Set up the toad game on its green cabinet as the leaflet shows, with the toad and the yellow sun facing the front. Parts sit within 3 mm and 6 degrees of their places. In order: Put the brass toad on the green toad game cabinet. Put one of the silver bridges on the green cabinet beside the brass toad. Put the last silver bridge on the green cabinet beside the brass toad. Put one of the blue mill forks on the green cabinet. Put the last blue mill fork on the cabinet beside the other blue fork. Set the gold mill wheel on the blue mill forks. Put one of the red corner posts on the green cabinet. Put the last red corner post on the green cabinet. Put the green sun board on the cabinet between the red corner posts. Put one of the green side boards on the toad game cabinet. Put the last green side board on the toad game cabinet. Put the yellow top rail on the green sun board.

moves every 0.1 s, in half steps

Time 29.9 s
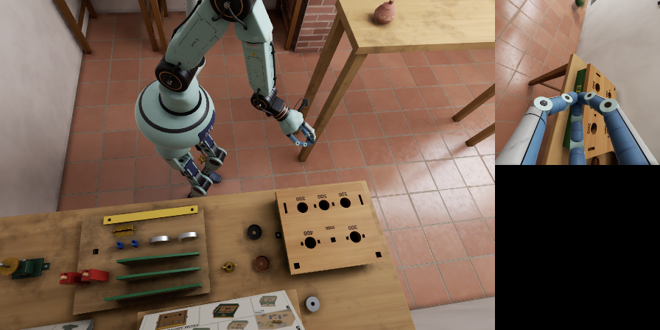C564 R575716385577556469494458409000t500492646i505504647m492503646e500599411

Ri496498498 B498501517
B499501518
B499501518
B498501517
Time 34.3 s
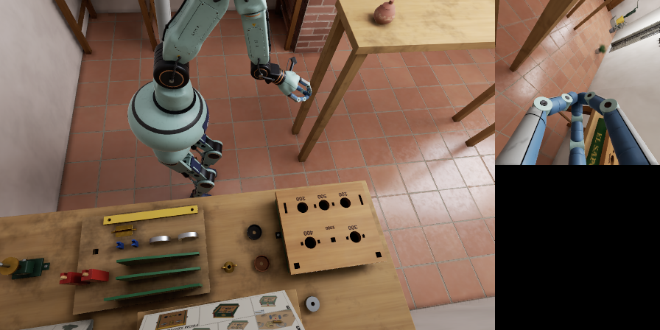C564 R576716440583556502530458414000t500492646i505504647m492503646e497599434

B499500507
B500501505
B500501503
hold
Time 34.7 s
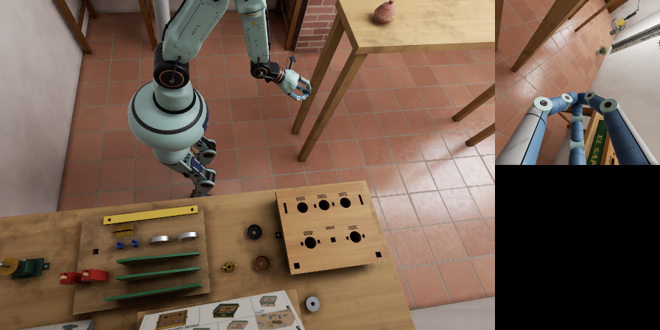C564 R576716442583556503532458415000t500492646i505504647m492503646e497599435

B500500501
B500500502
B499500505
B499500507
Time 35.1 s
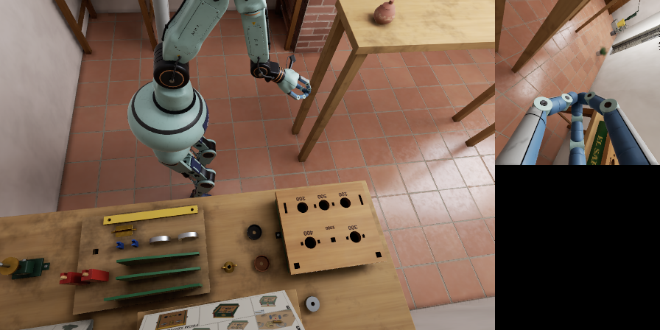C564 R576716443583556504532458415000t500492646i505504647m492503646e496599435

B499500508
B499501510
B499501512
B499501513
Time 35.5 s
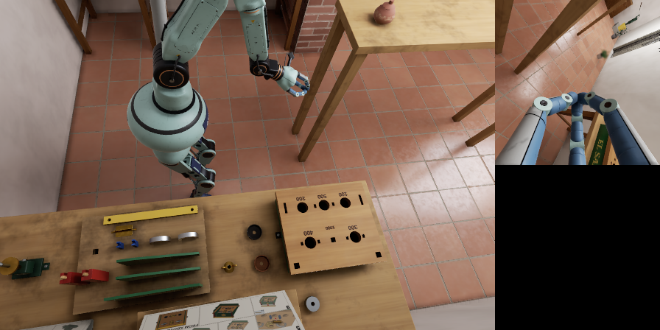C564 R575716447583556507535458416000t500492646i505504647m492503646e496599437

B498501514
B498501516
Rt500504499 B498500517
B499500517
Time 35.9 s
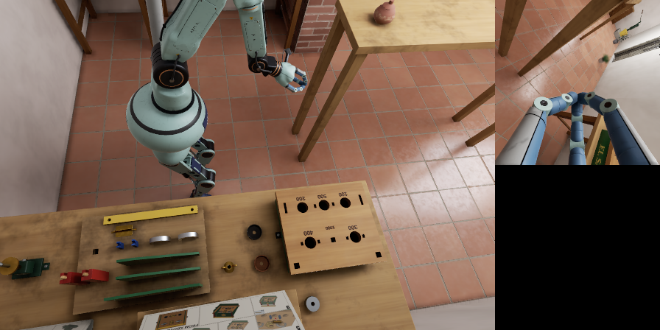C564 R573716453582556511539458418000t500492647i505504647m492503646e495599439

B499501517
Ri495498497 B498501517
B498501517
Rt500503498 B498501516
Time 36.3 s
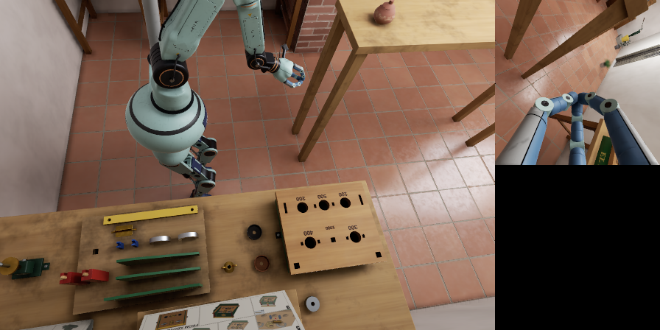C564 R571716459582556514543458420000t500493647i505505647m492504646e493599442

B498501516
B499501515
B499501514
B499501513
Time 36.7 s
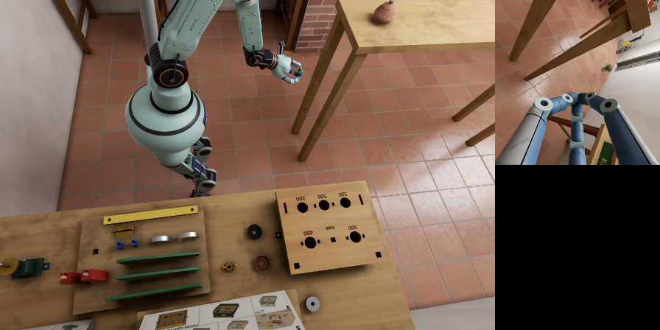C564 R569716466581556518547458422000t500493646i505505647m492504646e492599444

B499501512
B499500510
B499500507
Ri496497498 B499500506
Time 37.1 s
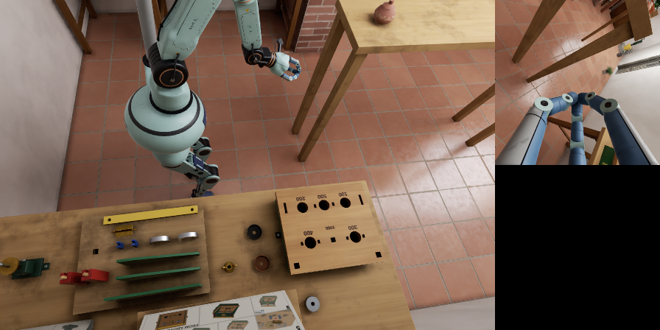C564 R567716469580556521549458423000t500493646i505505647m492504646e491599445

hold
B500500502
hold
hold
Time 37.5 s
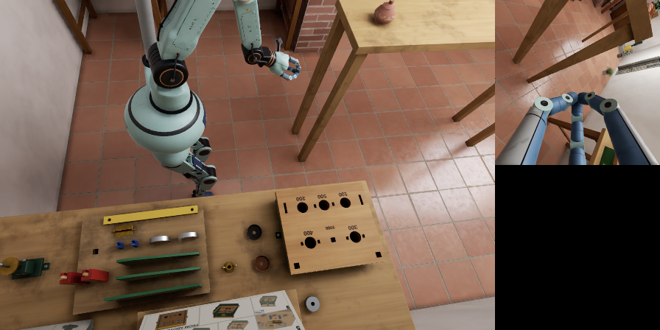C564 R567716470580556521549458424000t500492646i505504647m492504646e491599446

hold
R495502509506502502500
R489506517511504506500t500498500i501501499m499501499
R483510530517506511500t500481502i517510502m485509502
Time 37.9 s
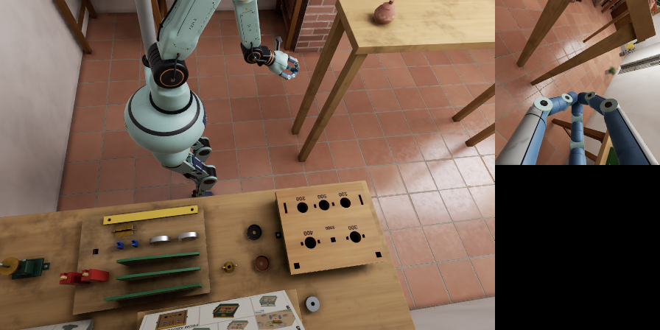C564 R565717472579557523549464421001t500491646i506505647m491504646e491599446

R479510539524508515500t500471501i531518501m472516501
R475512544527510519500t500470500i532518500m471517500
R471512545527512519500t500478499m480512499
R469514544525512518500t500488499i510505499
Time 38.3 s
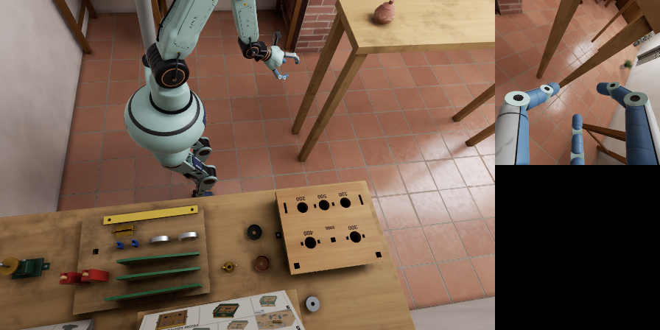C564 R559720482573562528545487412069t500458647i537523647m463521647e489599449

R469514544525512520500t500495499i504501499
R467514543527514520500
R465512543527514520500
R463512542524512522500
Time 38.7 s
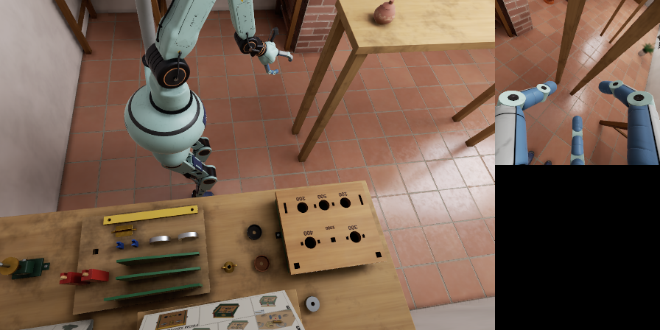C564 R551723491566567534536511407073t500456646i539523647m461522647e488599453

R464510540523514523500i499499500m501500500
R464510540521516523500
R462512539521516523500
R458512538521516523500
